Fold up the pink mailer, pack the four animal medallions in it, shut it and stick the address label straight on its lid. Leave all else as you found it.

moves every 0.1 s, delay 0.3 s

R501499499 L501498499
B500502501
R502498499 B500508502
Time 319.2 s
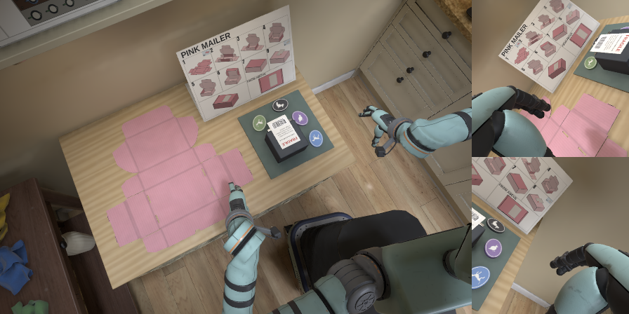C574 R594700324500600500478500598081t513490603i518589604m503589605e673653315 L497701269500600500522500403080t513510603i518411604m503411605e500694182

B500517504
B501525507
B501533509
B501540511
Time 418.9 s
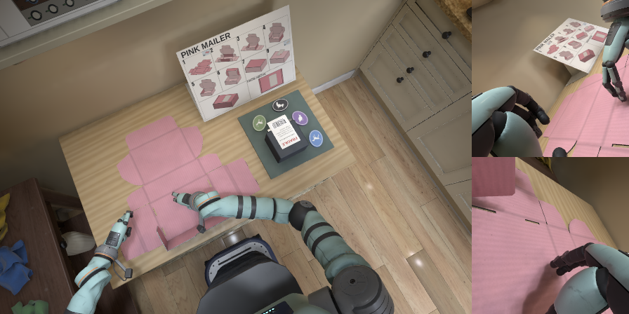C574 R451761276499600500409499541081t513489603i518589604m503590606e547724261 L409739259512589545480547414021t513484590i514438592m505463562e386694150

R500498496501510500500 L496500494501509499500
R499499495500510500500 L497502495501510500500
R499499495500511500500 L498503495501511500500
R499499496500511499500 L499503496501510499500
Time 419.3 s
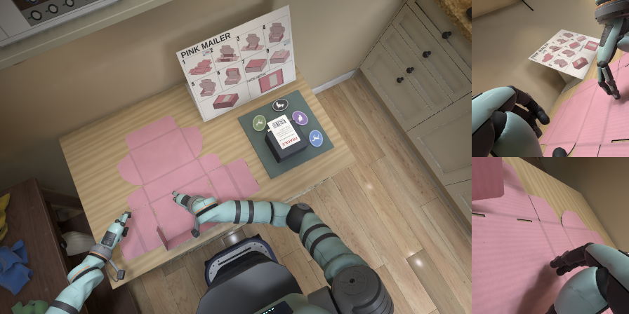C574 R450761275499600500416499554081t513489603i518589604m503590606e545724260 L407740259516587546471549418021t513484590i514438592m505463562e379671162

R499499496500510499500 L500503497500510499500
R500499496500509500500 L500502499500510499500
R501499495500508500500 L501502499501510499500
R502500495500507500500 L501503499501509499500
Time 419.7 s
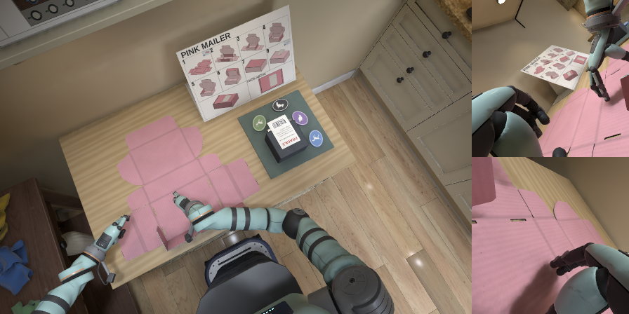C574 R449761273500600500425500567081t513489603i518589604m503590606e541727255 L405742257524586545460551424021t513484590i514438592m505463562e379665169

R503503494500507499500 L501503499501509499500
R503504492499507499500 L501502499501509500500
R503503492499505499500 L501502499501509499500
R504502492 L500502500501508499500
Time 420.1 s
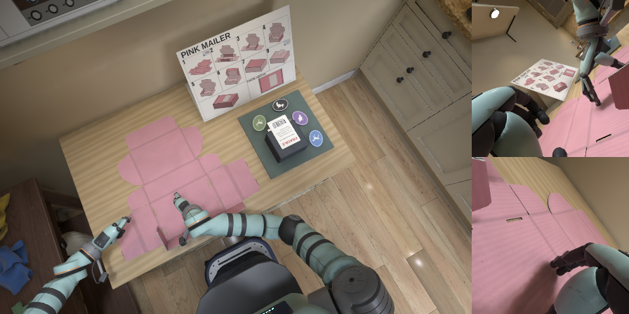C574 R449762271500600500434500575081t513489603i518589604m503590606e539728251 L405743257532585542450553431021t513484590i514438592m505463562e380665175

R505502492500501500500 L501503500501508499500
R507501489m501494501 L502502500501508499500
R509500486m501493501e506504495 L501501500501508499500
R510501483m501493501 L501501499501508500500
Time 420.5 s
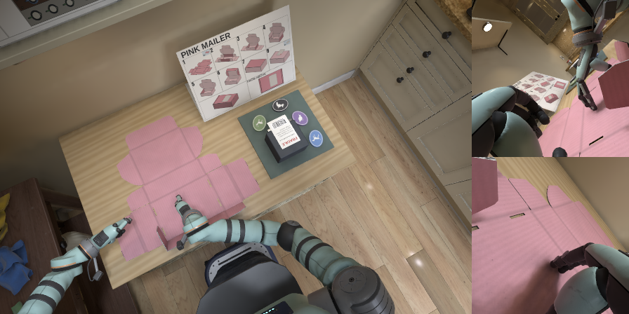C574 R450763268501600499440501580081t513489603i518589604m503594604e538730247 L405745256539584539442555440021t513484590i514438592m505463562e381667179

R511502482 L501502498501507500500
R511502480t501497499 L502502498501507499500
R511502479t501496499 L502501499501507499500
R512501480t501494498m500497501 L501501499501506500500
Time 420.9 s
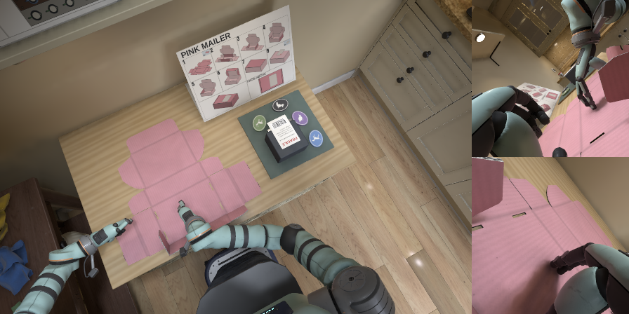C574 R453763263501600500441501581081t512492604i518589604m504590605e541732244 L405746256545583534436556448021t513484590i514438592m505463562e382670184

R512501482t501494498 L501502499500505500500
R511501483t501494498m500498501 L502502499500505499500
R509501485t501495498m500500501e505503494 L501501499501505499500
R507502488 L501500500501505500500
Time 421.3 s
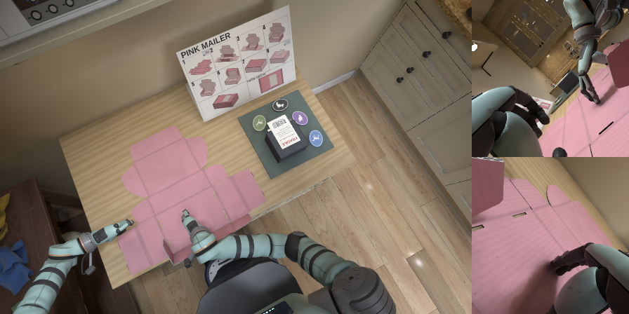C574 R457763255500600500441500581081t512492604i518589604m504588605e544736238 L405748256549582531431558456021t513484590i514438592m505463562e383673188

R506502491 L501500500500504500500
Rm499500501 L501500500500502500500
Rm499500501 L501499499
Rt501496499
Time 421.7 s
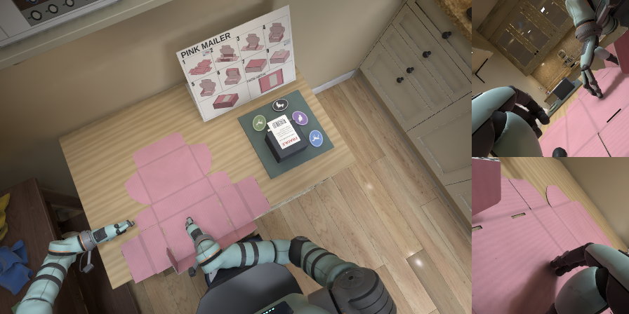C574 R460763249501600500441500581081t513490603i518589604m504588606e547737235 L405749255552581528429559462021t513484590i514438592m505463562e385676191

Rm499500500
R502502499
Rt502496498m500501500
L502497499
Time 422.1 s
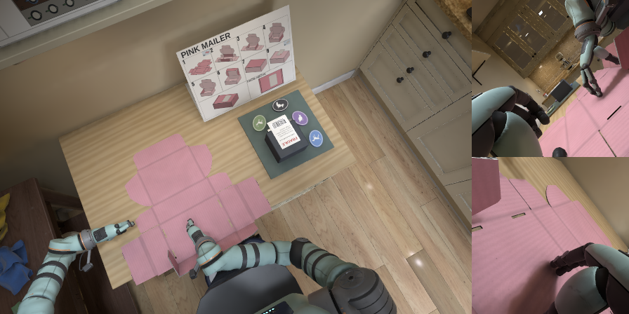C574 R461763248501600500441500581081t512490603i518589604m504589606e547738234 L405749255553581527428559463021t513484590i514438592m505463562e385677191

L503496499
hold
Rm499501500
hold
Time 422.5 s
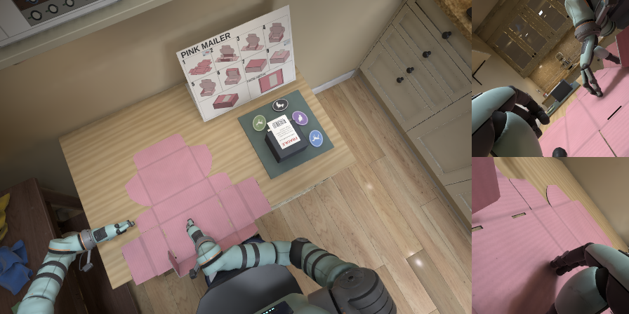C574 R461763248501600500441501581081t513489603i518589604m504589605e547738234 L405749255553581527428559463021t513484590i514438592m505463562e385676191

hold
R502501500501500501500
R503499501504500503500t502495498
R503497500507499506500t501495497
R502495499509499507500t500496498
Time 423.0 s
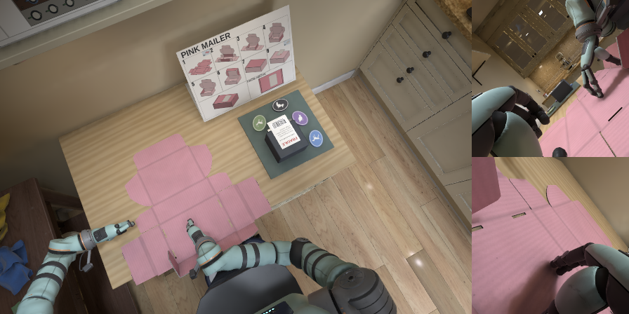C574 R461763248500600500441500581081t513489603i518589604m503589605e547738234 L406749255553581527428559463021t513484590i514438592m505463562e385676191

R502495497510500508500m501500500
R503496497511500509500t499501501
R502497496511500508500t499502501
R502498496510500507500e507499507
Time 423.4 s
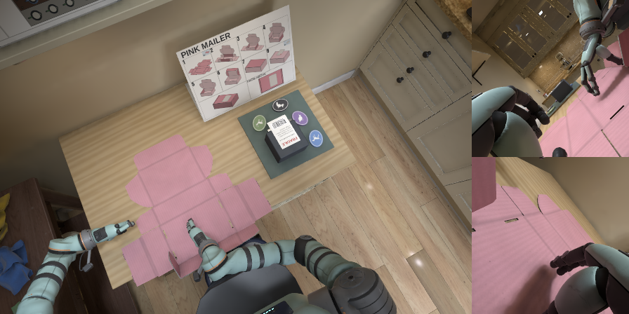C574 R461762249492599511441486579081t514484600i518589604m503590605e551738236 L406749255553581527428559463021t513484590i514438592m505463562e385676191

R503499497508500507500t500502500
R503499498507499506500
R503499498505499504500t500501500
R502501499504500502500
